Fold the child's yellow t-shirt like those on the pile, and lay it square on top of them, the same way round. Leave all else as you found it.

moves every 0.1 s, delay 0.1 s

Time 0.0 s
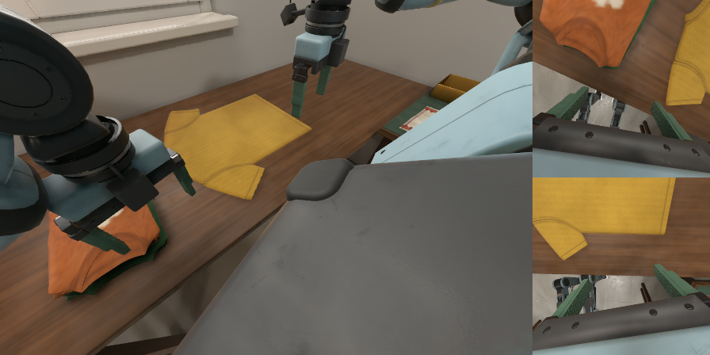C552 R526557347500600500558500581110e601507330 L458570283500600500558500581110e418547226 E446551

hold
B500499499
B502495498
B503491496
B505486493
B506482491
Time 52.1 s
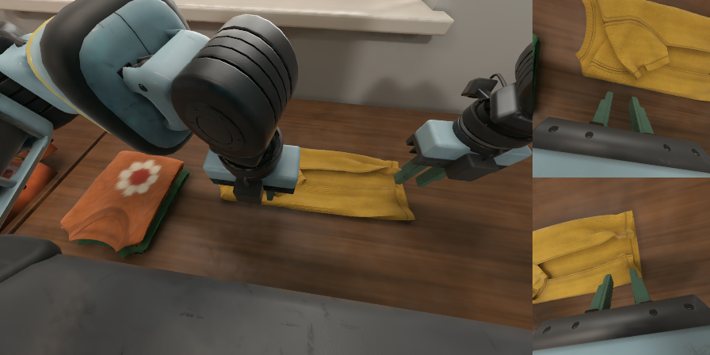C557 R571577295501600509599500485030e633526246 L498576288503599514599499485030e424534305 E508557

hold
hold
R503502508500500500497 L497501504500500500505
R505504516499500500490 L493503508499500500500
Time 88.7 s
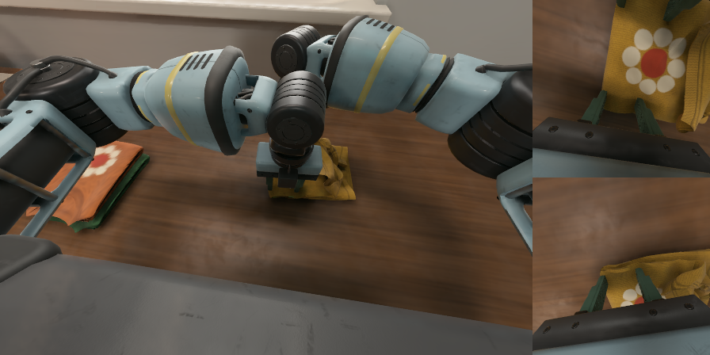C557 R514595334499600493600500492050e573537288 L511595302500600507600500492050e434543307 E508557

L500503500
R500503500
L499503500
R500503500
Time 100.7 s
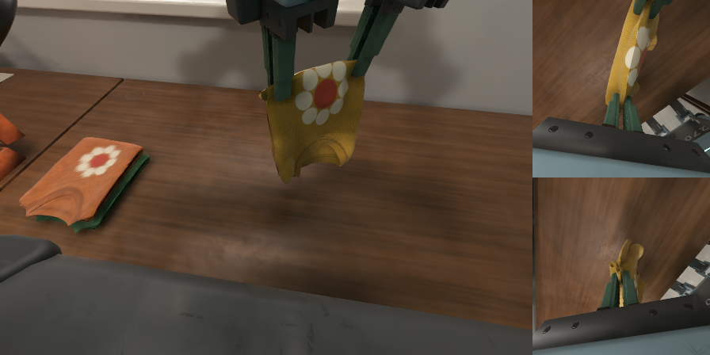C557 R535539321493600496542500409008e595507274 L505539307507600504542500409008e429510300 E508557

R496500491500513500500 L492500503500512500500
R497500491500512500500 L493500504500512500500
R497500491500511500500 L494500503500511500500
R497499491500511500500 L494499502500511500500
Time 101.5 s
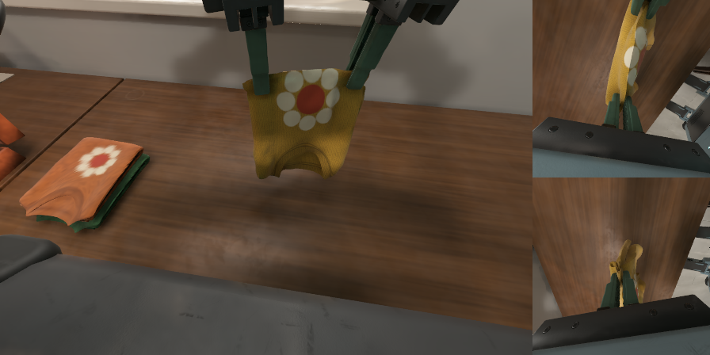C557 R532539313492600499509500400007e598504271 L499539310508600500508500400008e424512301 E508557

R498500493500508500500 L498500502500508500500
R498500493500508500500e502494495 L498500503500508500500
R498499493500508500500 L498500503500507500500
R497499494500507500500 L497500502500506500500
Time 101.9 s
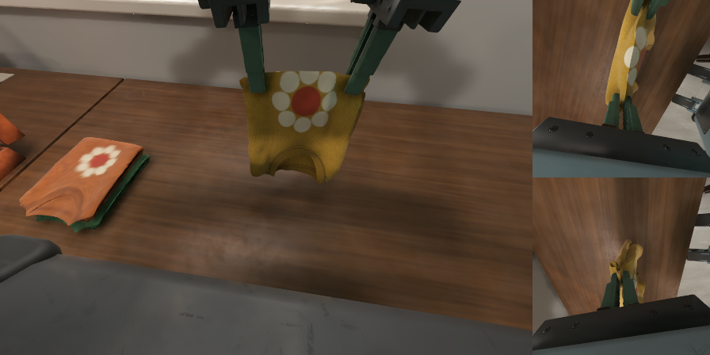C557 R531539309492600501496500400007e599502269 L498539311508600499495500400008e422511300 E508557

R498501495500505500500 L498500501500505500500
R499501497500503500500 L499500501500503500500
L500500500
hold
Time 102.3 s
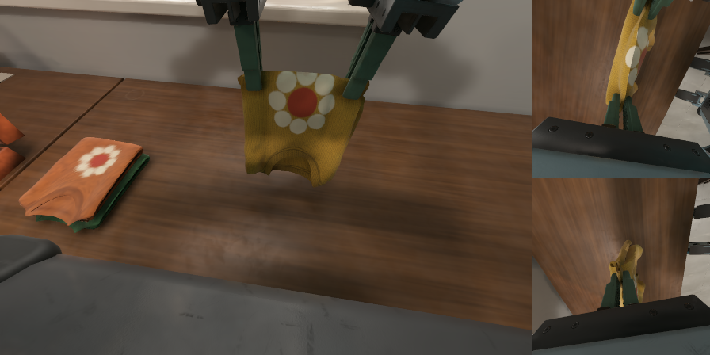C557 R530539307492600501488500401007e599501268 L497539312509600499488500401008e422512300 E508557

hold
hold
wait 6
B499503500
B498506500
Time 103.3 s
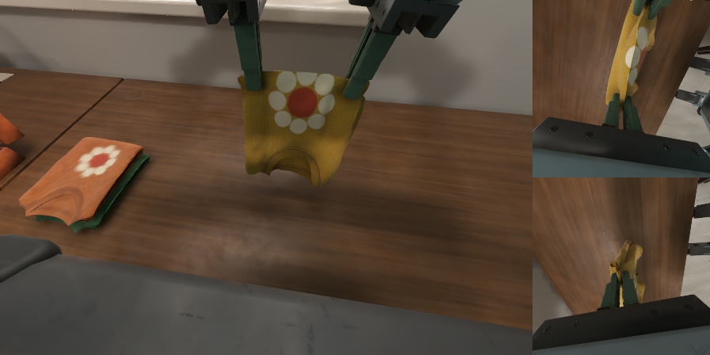C557 R530539307492600501488500401007e599501268 L497539311508600499488500401008e422512300 E508557

B497509500
B496511500
B495514500
B494517500
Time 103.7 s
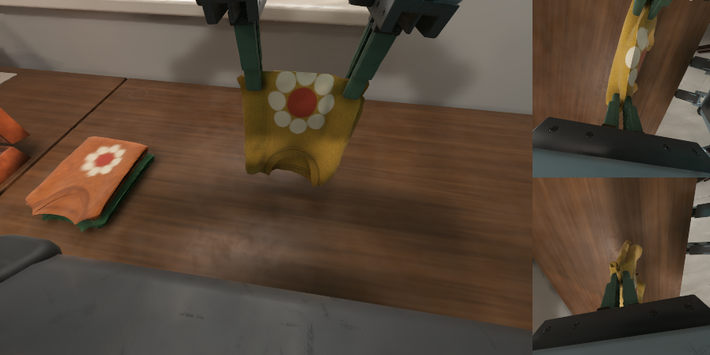C557 R530539307492600501488500401007e599501268 L497539311508600499488500401008e422512300 E508557

B493519499
B493521499
B492524500
B491527500
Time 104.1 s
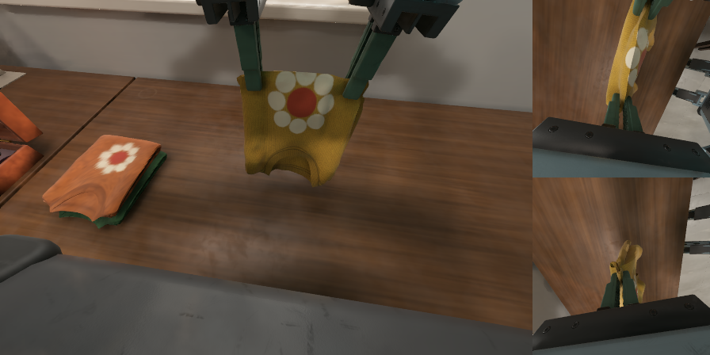C557 R530539307492600501488500401007e599501268 L497539311508600499488500401008e422512300 E508557

B490529499
B490530499
B489532500
R500500500 B488534500
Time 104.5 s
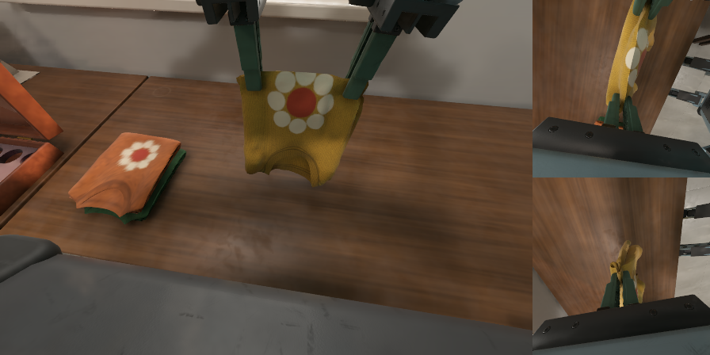C557 R530539307492600501488500401007e597501268 L497539311508600499488500401008e420512300 E508557

B488535499
B488536499
B487537500
B487537500
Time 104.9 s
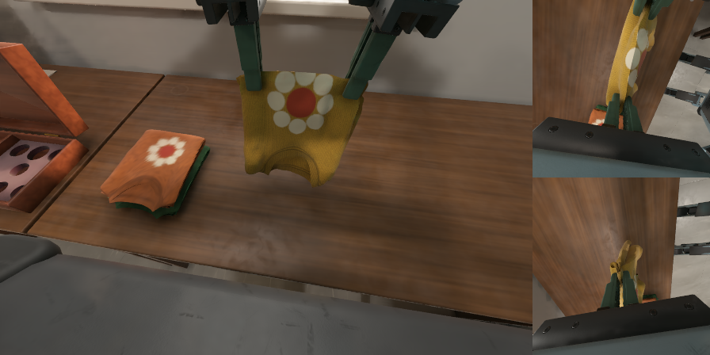C557 R530539307492600501488500401007e599501268 L497539311508600499488500401008e422512300 E508557

B487538499
B487539499
B486539499
B486538500
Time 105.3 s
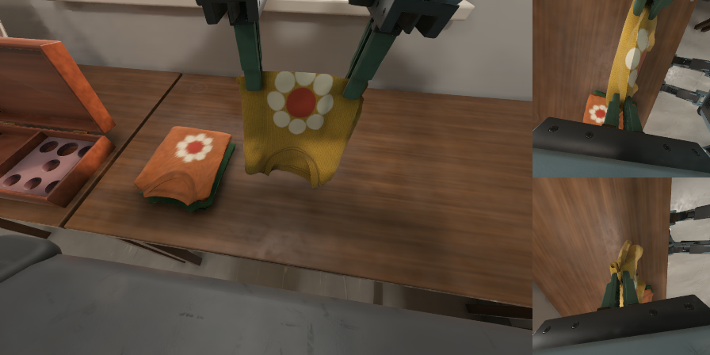C557 R530539307492600501488500401007e597501268 L497539311508600499488500401008e420512300 E508557

B487538500
B488538499
B487537499
B487536500
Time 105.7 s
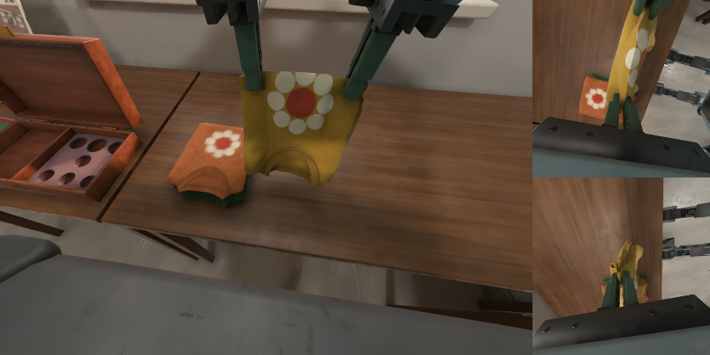C557 R530539307492600501488500401007e599501268 L497539311508600499488500401008e422512300 E508557

B488535500
B489534499
B489532499
B489530499
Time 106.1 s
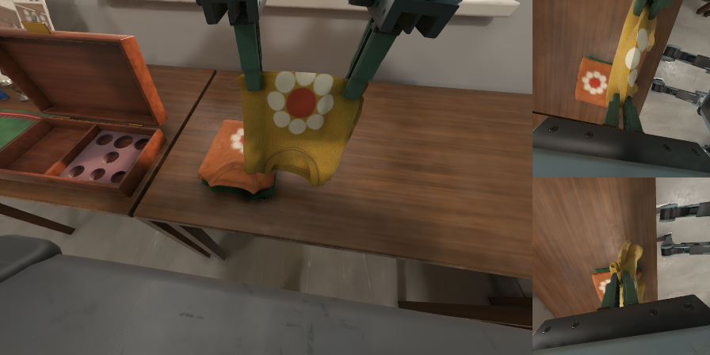C557 R530539307492600501488500401007e599501268 L498539311508600499488500401008e422512300 E508557

B490528500
B491526500
B492524500
B493522499
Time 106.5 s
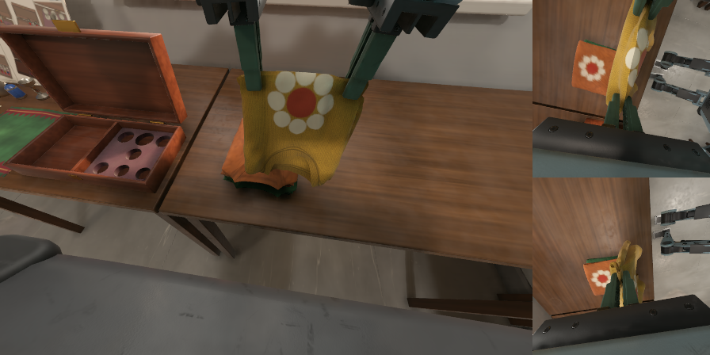C557 R530539307492600501488500401007e599501268 L498539311509600499488500401008e422512300 E508557

B493520499
B494517500
B495514500
B496511500
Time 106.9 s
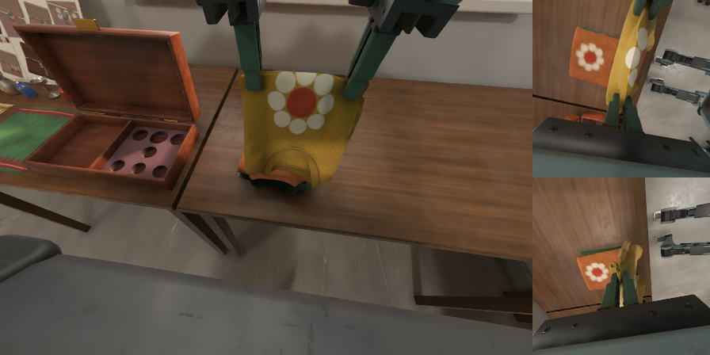C557 R530539307492600501488500401007e599501268 L498539311509600499488500401008e422512300 E508557

B497509500
B498506500
hold
hold
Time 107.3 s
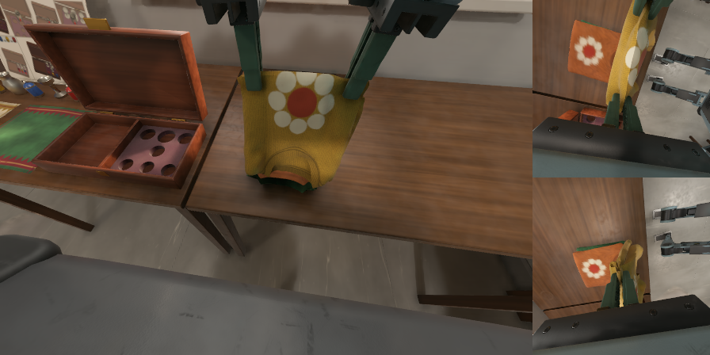C557 R530539307492600501488500401007e599501268 L498539311509600499488500401008e422512300 E508557

hold
hold
hold
hold
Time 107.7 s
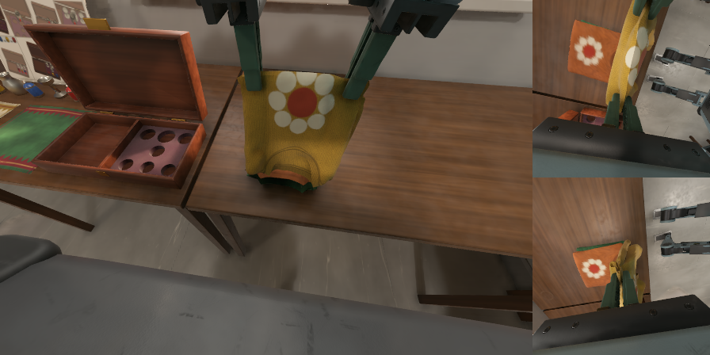C557 R530539307492600501488500401007e599501268 L497539311508600499488500401008e422512300 E508557

hold
hold
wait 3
R499502500500501500500 L500502500500501500500
R499505500500502501500 L500504501
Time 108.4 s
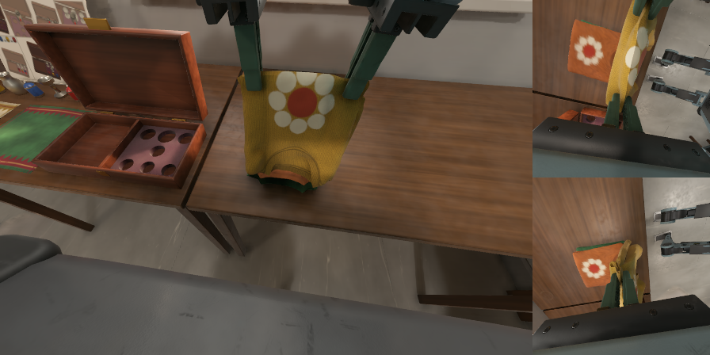C557 R530539307492600501488500401007e599501269 L498539311508600499488500401008e422512300 E508557

R499507501 L499506502500501500500
R500508501 L499508502
R499508501500501500500 L499509502500501500500
R499509502 L499509502
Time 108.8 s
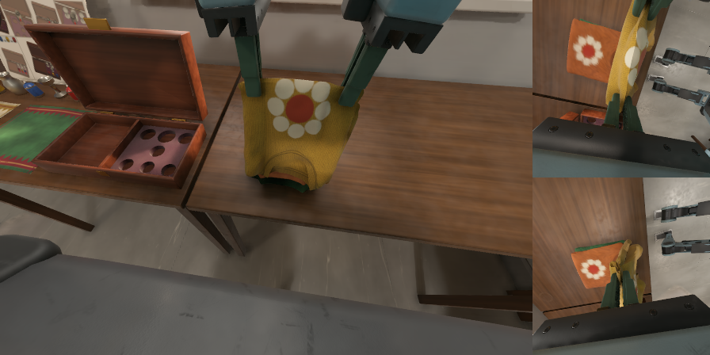C557 R529542307491600501487500401007e600502269 L497542312508600498487500401008e422514301 E508557

R499509503 L498510503
R499509503500501500500 L498510503500501500500
R498509504 L498510504
R498510504500501500500 L499510505
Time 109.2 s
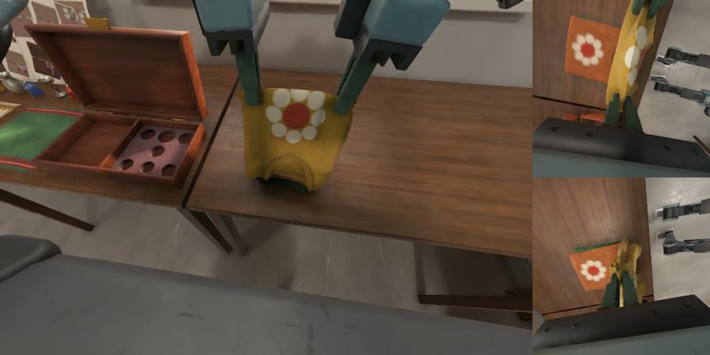C557 R529546309491600501486500401007e600504270 L497546313508600498485500401008e420517301 E508557

R499510504 L499510506
R500510504500501500500 L499510505500501500500
R500510505 L500510505
R501511506500501500500 L501510506
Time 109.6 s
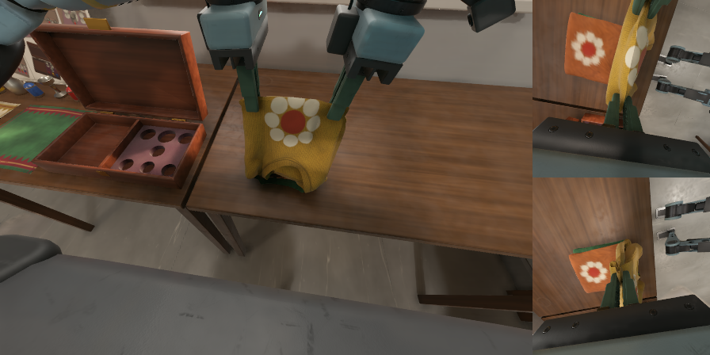C557 R528551311491600502485500401007e599506271 L496551316508600498485499401008e420519302 E508557

R501510508 L501510508
R501509509500501500500 L501510509
R501509510 L502510511
R502509511 L503510512
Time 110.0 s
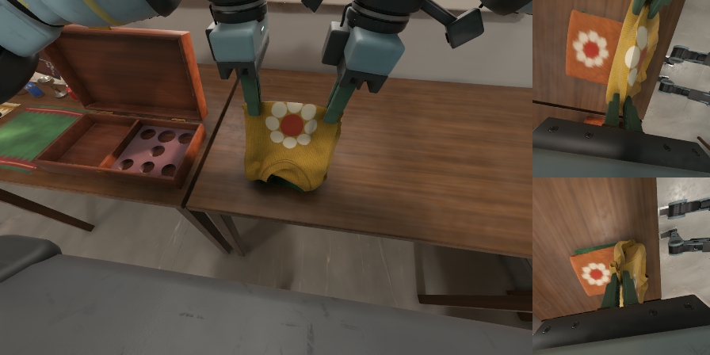C557 R529556315491600501484500401007e599510273 L497556320508600498485499401008e421523303 E508557

R502510511 L503510511e503502501
R502510512 L503509510
R502510511 L502509510
R502510510 L502510510
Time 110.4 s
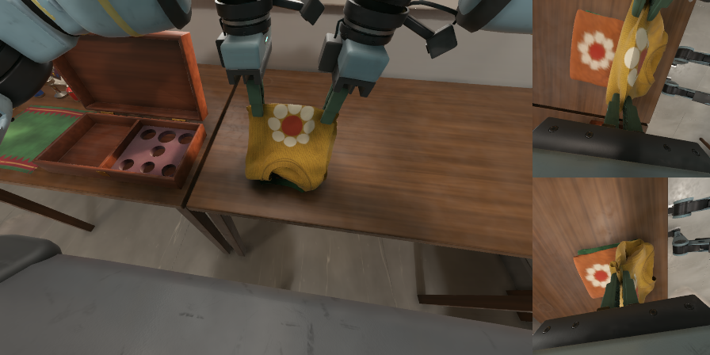C557 R530560319491600501484500401007e598512275 L498560324508600498485499401008e422524304 E508557

R502510510 L502510511
R503511510e498503502 L502510511
R502511510 L502510510
R502510511 L501511509
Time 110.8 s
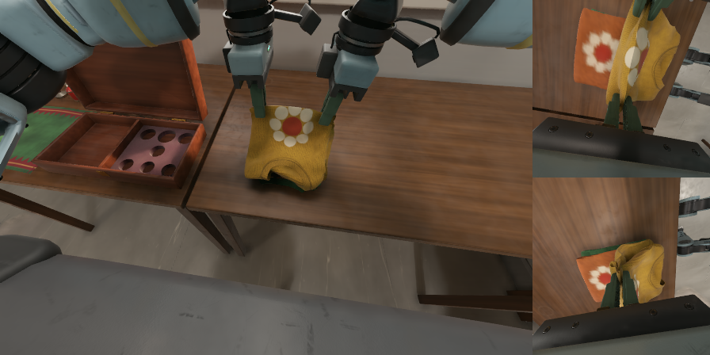C557 R531564324491600501484500401007e597514276 L499564329508600498485499401008e423526304 E508557

R502510511 L501510510501501500500
R502511510 L501510511
R502511509 L502510510
R502511509 L502511509
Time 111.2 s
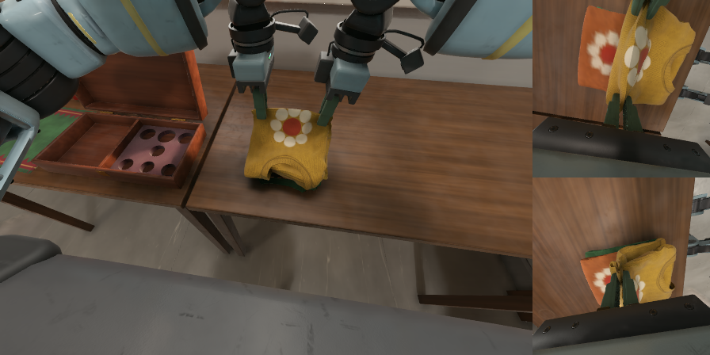C557 R531569328491600501484500401007e595517278 L499568333508600499484500401008e425529305 E508557

R502509509 L501510509
R502509508 L501509507
R501509508 L501509507
R501510509 L501510507e504501501
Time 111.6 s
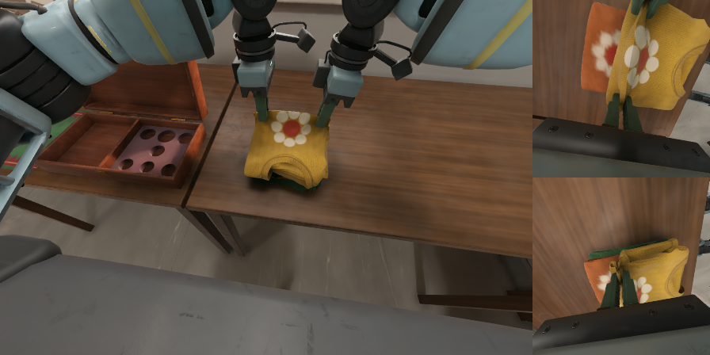C557 R532574333491600501484500401007e594520280 L500573337508600499484500401008e427532306 E508557

R502509508 L501509507
R502509507 L501507508
R501509507 L501508507
R501508507 L501508506
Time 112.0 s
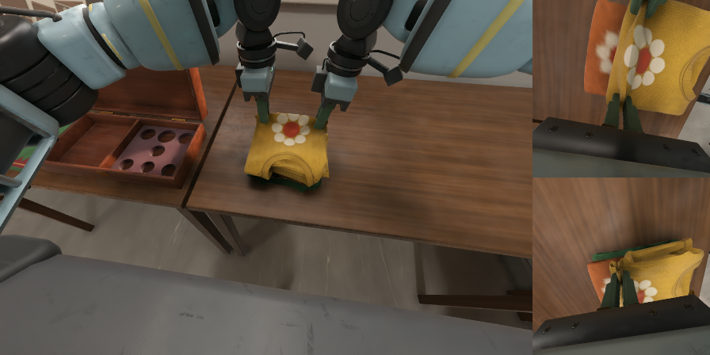C557 R533578336491600501484500401007e592523281 L501577341508600499484500401008e428533306 E508557

R501507506500501499500 L502508506
R501507505 L502507506
R501506504 L501506505500500501500
R502505504 L500506505
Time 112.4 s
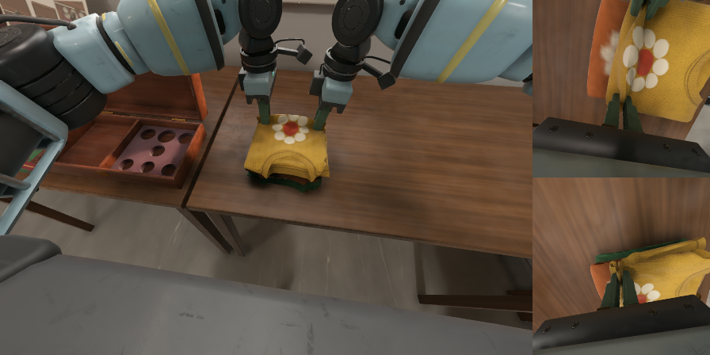C557 R533581338492600501484500401007e591525282 L501580343508600499484500401008e430535306 E508557

R501505503 L500506504
R500505503 L501505503
R500504502 L501503502
hold
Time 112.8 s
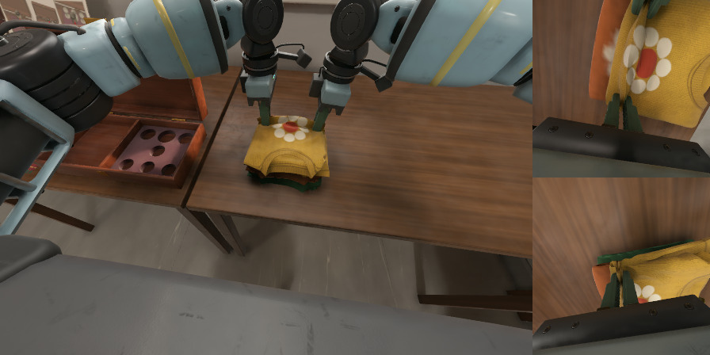C557 R534583340492600501484500401007e590526282 L502582345508600499484500401008e431536306 E508557

hold
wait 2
R499501501500500500500 L499501501
R498501502 L499503503500499500500
R498501502 L499503504
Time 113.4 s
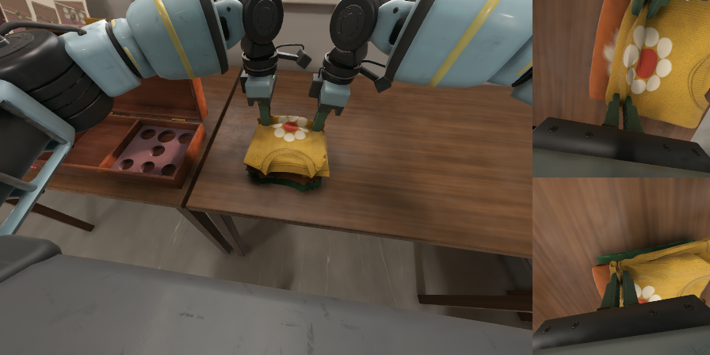C557 R533583340492600501484500401007e590526282 L501582345508600499484500401008e431536306 E508557

R499502502 L499503503
R499502502
R499502502 L500503501
R500503501 L500504501
